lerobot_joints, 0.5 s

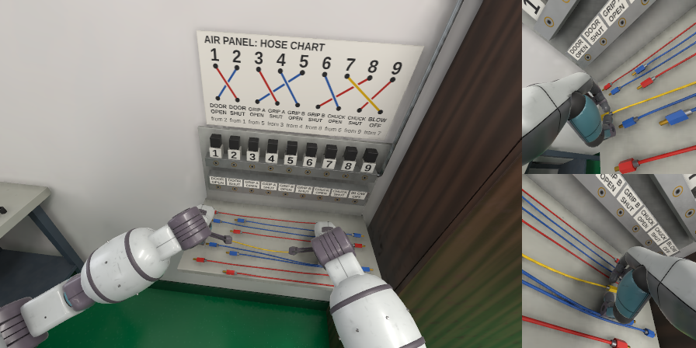R joints 57 28 -53 91 20 -66 31, 804 -86 4, 15 -13 -98, 95 29 10, 12, tips 24 35 133, 26 82 136, 9 54 93. L joints 32 32 -26 115 -4 -98 51, 647 294 19, 1 20 -98, -87 -47 -11, 0, tips 24 -44 133, 27 -71 135, 9 -56 80. Torso joints 537. Base. Camera 276 -102 708, 70 35 -63, 48 -88 4
{"right_j1.pos": 57.4, "right_j2.pos": 28.1, "right_j3.pos": -53.3, "right_j4.pos": 91.4, "right_j5.pos": 20.1, "right_j6.pos": -65.9, "right_j7.pos": 31.3, "right_grip.pos": 10, "right_thumb_x.pos": 24.0, "right_thumb_y.pos": 35.1, "right_thumb_z.pos": 133.0, "right_index_x.pos": 25.9, "right_index_y.pos": 81.7, "right_index_z.pos": 135.5, "right_middle_x.pos": 8.7, "right_middle_y.pos": 53.9, "right_middle_z.pos": 92.8, "left_j1.pos": 31.5, "left_j2.pos": 31.8, "left_j3.pos": -26.3, "left_j4.pos": 114.8, "left_j5.pos": -4.0, "left_j6.pos": -97.6, "left_j7.pos": 51.5, "left_grip.pos": 0, "left_thumb_x.pos": 24.3, "left_thumb_y.pos": -43.9, "left_thumb_z.pos": 133.4, "left_index_x.pos": 27.0, "left_index_y.pos": -71.4, "left_index_z.pos": 135.1, "left_middle_x.pos": 8.7, "left_middle_y.pos": -55.6, "left_middle_z.pos": 79.6, "t1.pos": 536.9, "forward.pos": 0.0, "left.pos": 0.0, "turn_left.pos": 0.0}

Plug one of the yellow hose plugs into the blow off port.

{"right_j1.pos": 57.2, "right_j2.pos": 30.5, "right_j3.pos": -52.2, "right_j4.pos": 96.1, "right_j5.pos": 21.4, "right_j6.pos": -68.8, "right_j7.pos": 31.4, "right_grip.pos": 10, "right_thumb_x.pos": 24.1, "right_thumb_y.pos": 35.2, "right_thumb_z.pos": 132.9, "right_index_x.pos": 25.7, "right_index_y.pos": 81.8, "right_index_z.pos": 135.2, "right_middle_x.pos": 8.8, "right_middle_y.pos": 53.9, "right_middle_z.pos": 93.0, "left_j1.pos": 31.6, "left_j2.pos": 31.8, "left_j3.pos": -26.3, "left_j4.pos": 114.7, "left_j5.pos": -3.9, "left_j6.pos": -97.5, "left_j7.pos": 51.5, "left_grip.pos": 0, "left_thumb_x.pos": 24.0, "left_thumb_y.pos": -46.4, "left_thumb_z.pos": 132.4, "left_index_x.pos": 27.6, "left_index_y.pos": -67.4, "left_index_z.pos": 133.0, "left_middle_x.pos": 8.7, "left_middle_y.pos": -55.5, "left_middle_z.pos": 79.7, "t1.pos": 536.9, "forward.pos": 0.0, "left.pos": 0.0, "turn_left.pos": 0.0}
